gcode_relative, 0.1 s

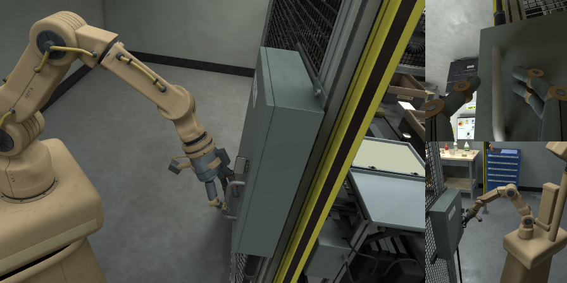R 357 -324 1081, 30 -45 -84, 84 55 0, 33, tips 0 -24 122, 10 23 123, -10 23 123. Camera -5 -628 1539, 58 59 -56, 76 -63 12

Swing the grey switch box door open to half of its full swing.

G91 G1 X-0.4 Y-0.1 Z0.2 A0.1 B-0.1 C0.1 S33.2
